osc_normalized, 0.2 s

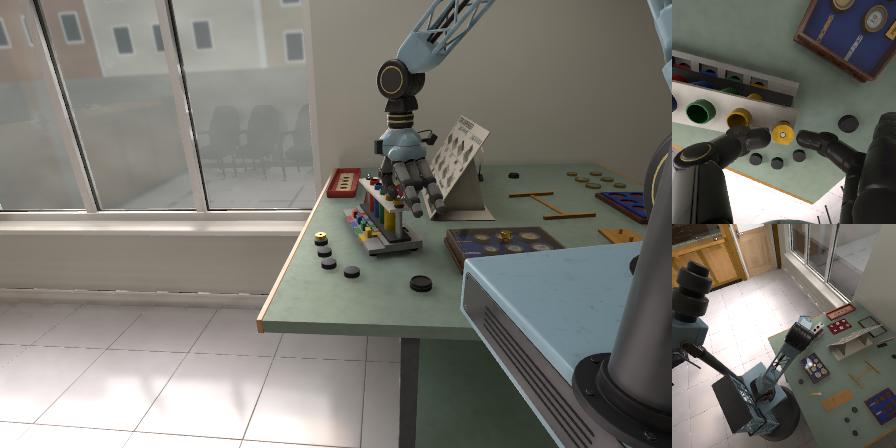R 626 192 142, 0 0 -100, -96 -27 0, 30, tips 0 -28 158, 30 122 159, 0 25 160, -30 125 157. Base. Camera -233 431 441, 92 -9 -38, -11 -99 -5

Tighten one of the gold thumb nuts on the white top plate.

[0.000, 0.000, 0.000, 0.000, 0.000, -0.004, 0.67, 0.000, 0.021, 0.000, 0.000, -0.007, 0.006, 0.000, -0.017, 0.001, 0.000, 0.000, 0.000, 0.000, 0.000, 0.000]
